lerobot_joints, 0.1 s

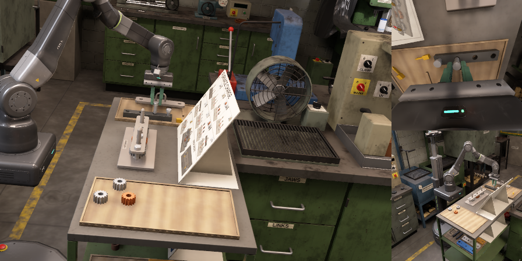R joints -38 40 77 0 63 127, 525 275 84, 0 -1 -100, -100 -1 0, 21. Torso joints 480. Base. Camera 540 -1416 737, 9 91 -41, 99 -3 13
{"j1.pos": -37.6, "j2.pos": 39.9, "j3.pos": 77.3, "j4.pos": -0.4, "j5.pos": 62.9, "j6.pos": 127.3, "grip.pos": 19, "t1.pos": 480.0, "forward.pos": 0.0, "left.pos": 0.0, "turn_left.pos": 0.0}

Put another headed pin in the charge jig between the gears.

{"j1.pos": -36.8, "j2.pos": 37.7, "j3.pos": 76.6, "j4.pos": -0.4, "j5.pos": 65.9, "j6.pos": 126.5, "grip.pos": 11, "t1.pos": 480.0, "forward.pos": 0.1, "left.pos": -0.2, "turn_left.pos": 0.0}
